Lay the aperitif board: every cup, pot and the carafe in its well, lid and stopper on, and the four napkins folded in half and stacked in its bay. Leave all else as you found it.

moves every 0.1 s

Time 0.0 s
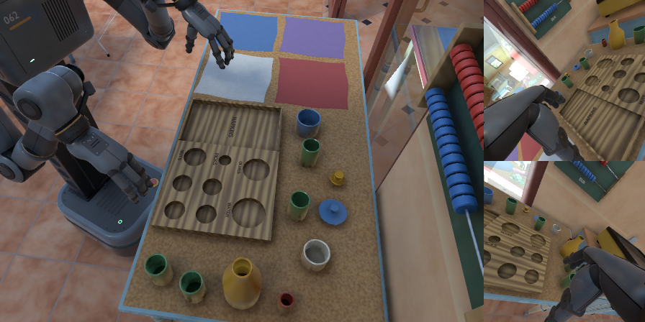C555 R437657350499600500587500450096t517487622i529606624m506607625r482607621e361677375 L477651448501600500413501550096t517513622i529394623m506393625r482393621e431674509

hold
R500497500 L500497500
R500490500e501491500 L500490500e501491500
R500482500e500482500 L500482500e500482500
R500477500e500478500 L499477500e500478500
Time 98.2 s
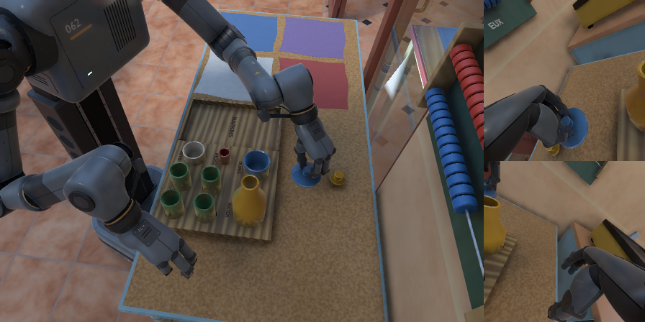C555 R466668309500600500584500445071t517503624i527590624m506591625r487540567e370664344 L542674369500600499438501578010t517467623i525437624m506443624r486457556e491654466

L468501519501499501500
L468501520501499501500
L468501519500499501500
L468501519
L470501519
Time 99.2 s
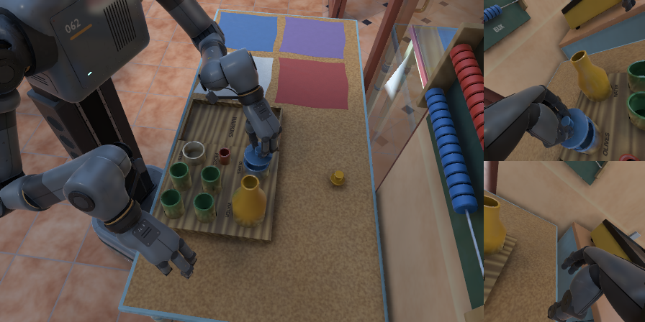C555 R466668309500600500584500445071t517503624i527590624m506591625r487540567e370664344 L514678386500600500436500577010t517467623i525437625m506444624r486457556e475663486

L498510501
L500507501
L500503500
hold
hold
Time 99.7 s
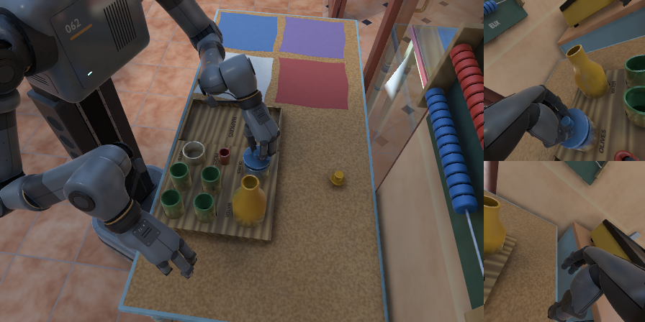C555 R466668309500600500584500445071t517503624i527590624m506591625r487540567e370664344 L514682387499600500436500577010t517467623i525437625m506444624r486457556e474663487

hold
L500500501498500500500
L500500501496500499500
L500501501496500499500
L500502501
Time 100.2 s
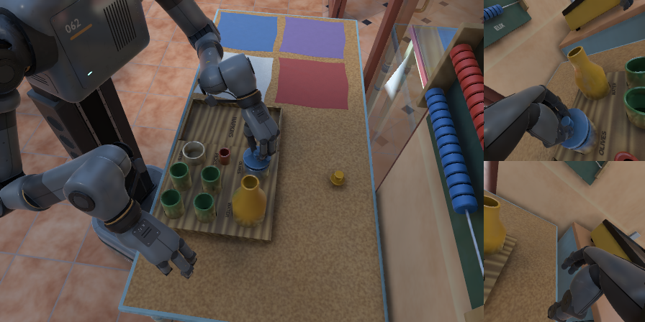C555 R466668309500600500584500445071t517503624i527590624m506591625r487540567e370664344 L514682387500600495436504577010t517467623i525437625m506444624r486457556e472663489

L500503500
L500504500t502484495i499513495m500504498
L500504500
L500503500
L500503500
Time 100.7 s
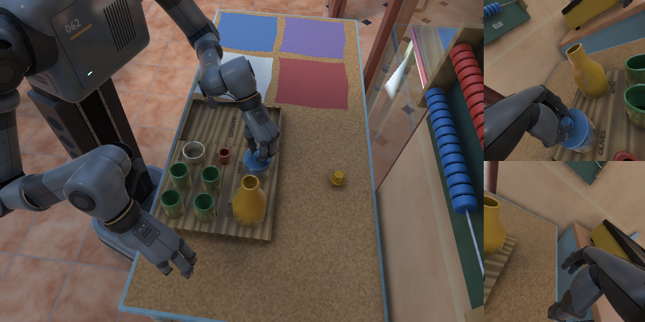C555 R466668309500600500584500445071t517503624i527589624m506591625r487540567e370664344 L514684387500600495436504577010t517467623i525438624m506444624r486457556e471663490

L500504500
L500504500
L500504500
L500504501
L500505501
